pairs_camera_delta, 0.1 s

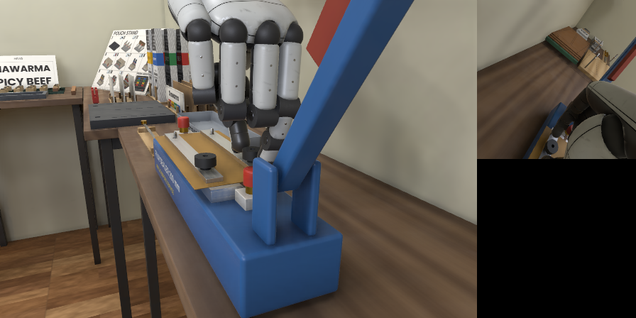R 16 -18 390, 1 95 31, 47 27 -84, 18, tips 22 38 177, 22 94 178, 9 61 105, -14 57 93, -30 55 84. Base. Camera 205, 0 -95 -31

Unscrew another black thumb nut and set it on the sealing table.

position x=+0 y=+1 z=+0 rotation rx=-0.4 ry=-0.2 rz=+0.8 grip=-1 thumb thumb_x=-1 thumb_y=+0 thumb_z=+0 index index_x=+0 index_y=+0 index_z=+0 middle middle_x=+0 middle_y=+0 middle_z=+0 ring ring_x=+0 ring_y=+0 ring_z=+0 little little_x=+0 little_y=+0 little_z=+0 | base forward=+0 left=+0 turn_left=+0.0
